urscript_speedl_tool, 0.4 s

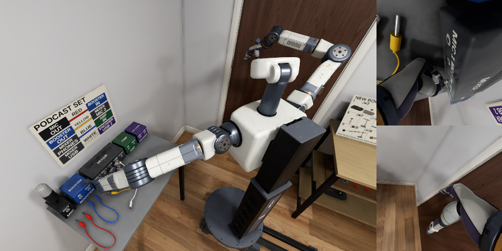R 428 486 1162, 0 100 0, -45 0 89, 96, tips 15 -12 123, 21 106 124, 4 106 125, -13 107 122, -28 104 102. L -424 894 630, -2 2 100, -7 -100 1, 0, tips 15 -38 123, 18 -56 124, 6 -46 63, -10 -43 56, -22 -42 51. Base. Camera 939, 0 68 74, 100 0 0

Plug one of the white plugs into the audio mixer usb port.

speedl(in_tool([0.000, 0.000, 0.000, 0.00, 0.00, 0.00]), a=5) # right
rq_move(0) # right
set_thumb([0.000, 0.000, 0.000]) # right
set_index([0.000, 0.000, 0.000]) # right
set_middle([0.000, 0.000, 0.000]) # right
set_ring([0.000, 0.000, 0.000]) # right
set_little([0.000, 0.000, 0.000]) # right
speedl(in_tool([0.012, 0.003, 0.011, 0.01, -0.01, -0.01]), a=5) # left
rq_move(254) # left
set_thumb([0.004, -0.001, 0.000]) # left
set_index([0.000, 0.000, 0.000]) # left
set_middle([0.000, 0.000, 0.000]) # left
set_ring([0.000, 0.000, 0.000]) # left
set_little([0.000, 0.000, 0.000]) # left
set_base([0.000, 0.000, 0.000])
